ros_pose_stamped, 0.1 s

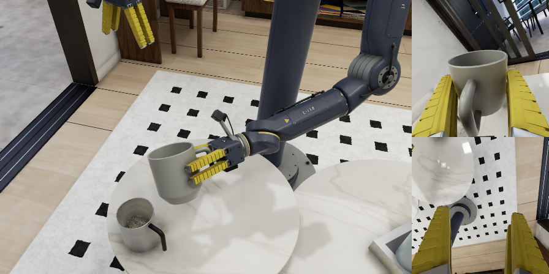R 558 -161 904, 0 0 -100, 20 -98 0, 110. L 671 190 740, 97 -26 0, -23 -83 -52, 98. Camera 974 606 1325, -50 -53 -68, -74 68 1
right_pose: {position: {x: 0.5579, y: -0.1606, z: 0.9043}, orientation: {x: 0.995, y: 0.103, z: 0.000, w: 0.000}}
right_gripper: {position: 0.1101}
left_pose: {position: {x: 0.6712, y: 0.1899, z: 0.7404}, orientation: {x: -0.652, y: 0.278, z: -0.699, w: 0.098}}
left_gripper: {position: 0.0975}

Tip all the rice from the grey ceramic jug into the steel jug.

right_pose: {position: {x: 0.5576, y: -0.1608, z: 0.9043}, orientation: {x: 0.995, y: 0.103, z: 0.000, w: 0.000}}
right_gripper: {position: 0.1102}
left_pose: {position: {x: 0.6553, y: 0.1815, z: 0.7344}, orientation: {x: -0.658, y: 0.255, z: -0.707, w: 0.051}}
left_gripper: {position: 0.0891}
